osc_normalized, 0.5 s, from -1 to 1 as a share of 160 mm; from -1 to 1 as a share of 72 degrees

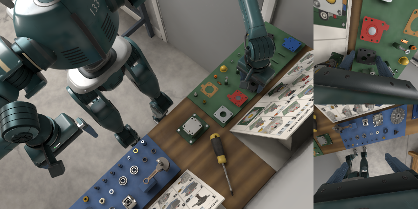R 348 -229 298, 0 0 -100, 0 -100 0, 110. L 480 329 29, 0 0 -100, -100 0 0, 62. Base. Camera 692 -94 888, -42 14 -89, 66 72 -20

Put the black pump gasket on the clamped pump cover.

[0.000, 0.000, 0.000, 0.000, 0.000, 0.000, -1.00, -0.002, 0.001, -0.003, 0.000, 0.000, 0.000, 0.30, 0.000, 0.000, 0.000]
